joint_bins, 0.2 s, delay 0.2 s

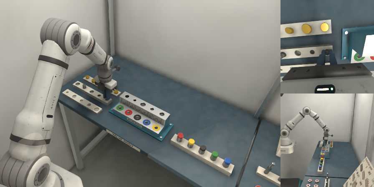R joints -8 41 99 0 40 17, 612 75 40, 0 0 -100, -16 -99 0, 12. Torso joints 523. Base. Camera -104 -415 850, 68 28 -67, 42 -90 5

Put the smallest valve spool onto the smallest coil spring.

128 123 128 128 133 128 0 128 128 128 128
